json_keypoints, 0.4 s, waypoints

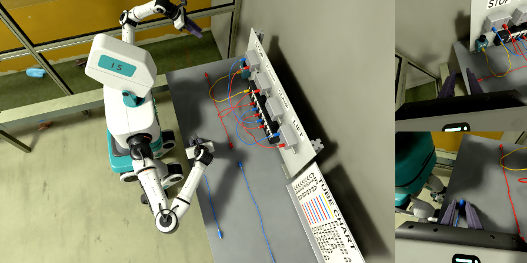R 302 -155 868, -4 67 -74, 100 6 0, 29. L 462 358 1098, 66 -10 -75, -15 -99 0, 33. Base. Camera 226 -708 2109, 8 44 -90, 97 -24 -3
{"right": {"points": [306.8, -235.4, 957.6, 277.5, -156.8, 868.3, 326.2, -153.8, 868.3]}, "left": {"points": [383.3, 370.0, 1187.8, 458.2, 331.6, 1098.2, 466.3, 384.3, 1098.2]}, "base": [0.0, 0.0, 0.000]}

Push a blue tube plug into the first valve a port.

{"right": {"points": [305.7, -231.2, 953.1, 291.0, -151.6, 863.9, 311.0, -150.4, 864.0]}, "left": {"points": [383.1, 370.0, 1187.8, 458.1, 331.6, 1098.3, 466.1, 384.2, 1098.3]}}
